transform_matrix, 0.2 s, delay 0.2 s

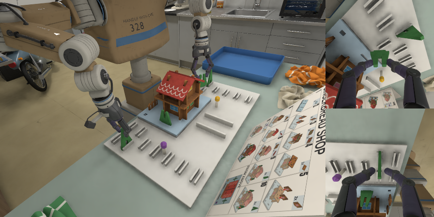R 324 -419 92, 0 17 -98, -100 1 0, 21, tips 0 -19 146, 0 18 146. L 380 64 115, 15 -9 -99, 53 85 0, 29, tips 0 23 145, 0 -22 145. Base. Camera 736 -660 528, -52 60 -61, 78 62 -7
right matrix: -0.006 -1.000 -0.003 0.324 -0.985 0.005 0.173 -0.419 -0.173 0.004 -0.985 0.092; gripper: 0.021; thumb: 0.000 -0.019 0.146; index: 0.000 0.018 0.146
left matrix: -0.832 0.534 0.148 0.380 0.527 0.845 -0.089 0.064 -0.172 0.004 -0.985 0.115; gripper: 0.029; thumb: 0.000 0.023 0.145; index: 0.000 -0.022 0.145
base: 0.000 0.000 0.000

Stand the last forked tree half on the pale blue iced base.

right matrix: -0.005 -1.000 -0.003 0.324 -0.985 0.005 0.173 -0.419 -0.173 0.004 -0.985 0.092
left matrix: -0.657 0.745 0.115 0.380 0.732 0.667 -0.135 0.054 -0.177 -0.004 -0.984 0.115; gripper: 0.014; thumb: 0.000 0.001 0.136; index: 0.000 0.010 0.130
